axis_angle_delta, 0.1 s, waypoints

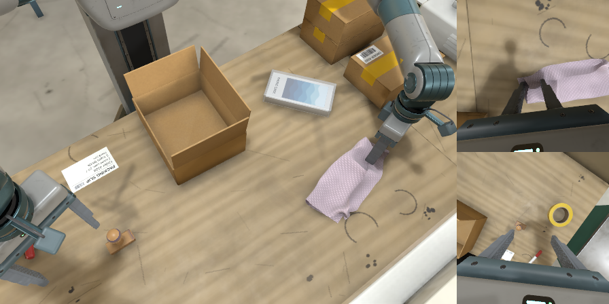R 620 -400 241, 0 1 -100, 34 -94 -1, 100. L 741 298 16, 2 -7 -100, 24 -97 7, 42. Camera 884 -258 809, -40 27 -88, 57 82 -1

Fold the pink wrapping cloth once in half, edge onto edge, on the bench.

right position: 0.1 0.0 0.0; rotation: -0.58 0.38 0.73 0.7
left position: 0.0 -0.1 -0.3; rotation: -1.00 -0.06 -0.01 1.8; gripper: 4.2
